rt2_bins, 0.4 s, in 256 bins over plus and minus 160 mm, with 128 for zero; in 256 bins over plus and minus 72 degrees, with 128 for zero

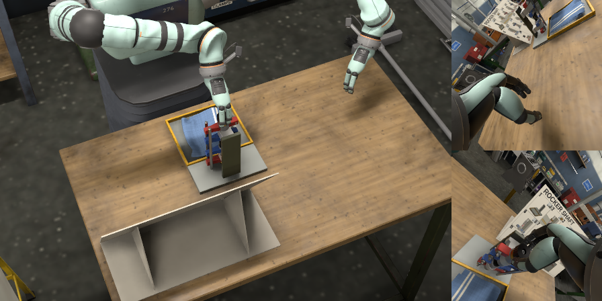R 475 42 203, -1 -1 -100, 98 -18 0, 29, tips 17 18 104, 19 59 105, 2 59 106. L 432 459 104, 0 0 -100, -64 77 0, 40, tips 13 -13 104, 18 -65 105, 3 -66 105. Base. Camera 1533 -394 1549, -56 24 -79, 40 92 -1

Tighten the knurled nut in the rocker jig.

0 126 129 128 129 128 207 147 127 128 128 128 129 128 128 130 128 129 128 128 128 128 128 127 128 128 128 128 128 128 128 128 128 128 128 128
